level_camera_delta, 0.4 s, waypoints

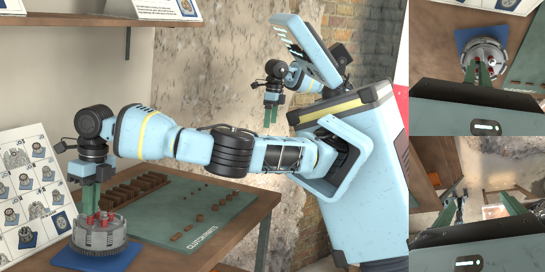R 291 411 2008, 0 100 0, 35 0 94, 100. L -224 476 1159, -1 100 0, 51 0 86, 9. Base. Camera 602, 2 24 97, 100 -9 0

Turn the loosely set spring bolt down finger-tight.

R500500500 L501501499499600499491
